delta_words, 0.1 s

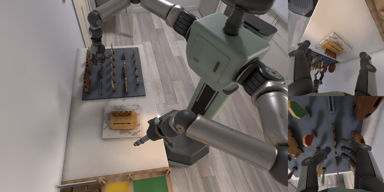R -271 837 883, -7 100 -1, -99 -7 -12, 26, tips 0 -23 145, 23 21 146, 0 21 146, -23 20 146. L 49 771 339, -31 91 29, -69 0 -72, 126, tips 0 76 145, 23 -74 147, 0 -74 147, -23 -74 147. Base. Camera 954, 3 81 58, 100 -4 0

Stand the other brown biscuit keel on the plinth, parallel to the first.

R left 2 down 25 near 1 tipaway 0 close 1t500499500i500499500m500499500r500500500 L right 0 B500500500
